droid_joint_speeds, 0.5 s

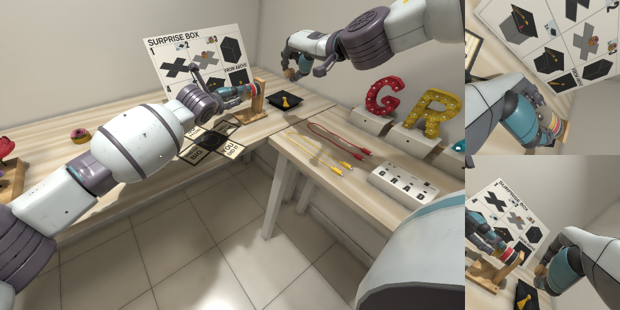R joints 50 132 -37 131 4 -31 113, 618 -589 202, 46 -30 -84, 86 -8 50, 9, tips 23 38 153, 25 79 155, 9 56 78. L joints 106 -2 -79 81 -133 35 -28, 743 -496 109, -7 -100 0, -70 5 71, 47, tips 22 -21 153, 30 -89 155, 6 -88 155. Torso joints 282. Camera 242 -52 436, 57 -46 -69, -63 -78 0

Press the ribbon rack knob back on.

[0.00, 0.00, 0.00, 0.00, 0.00, 0.00, 0.00, 1.00, 0.000, 0.000, 0.000, 0.000, 0.000, 0.000, 0.000, 0.000, 0.000, 0.00, 0.00, 0.00, 0.00, 0.00, 0.00, 0.00, 0.55, 0.000, 0.043, 0.005, 0.001, -0.033, 0.005, -0.001, -0.023, 0.004, 0.000]
